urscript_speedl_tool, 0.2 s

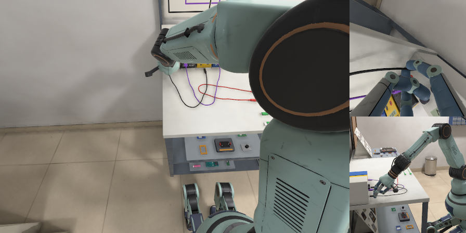R -30 415 540, -3 76 64, -4 -64 76, 14, tips 0 28 102, 8 0 146, -9 0 146. Base. Camera 451, 0 84 55, 100 0 0

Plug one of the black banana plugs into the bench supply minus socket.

speedl(in_tool([0.000, 0.000, 0.000, 0.00, 0.00, 0.00]), a=5)
rq_move(255)
set_thumb([0.000, 0.000, -0.010])
set_index([0.001, 0.006, 0.001])
set_middle([-0.005, 0.006, 0.001])
set_base([0.000, 0.000, 0.00])
